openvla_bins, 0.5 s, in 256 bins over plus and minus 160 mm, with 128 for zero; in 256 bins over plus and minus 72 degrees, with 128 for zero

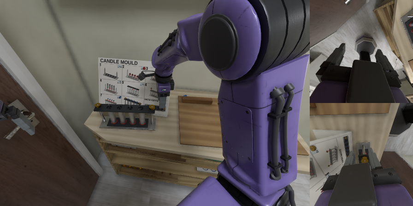R 32 -5 606, -1 73 69, 7 68 -73, 42. L -412 98 362, 0 73 69, 83 -39 41, 94. Base. Head -34 43. Camera 1426, 0 -73 -69

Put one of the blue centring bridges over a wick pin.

218 134 154 128 134 134 128 128 128 128 128 128 128 255 128 128 128 128 128
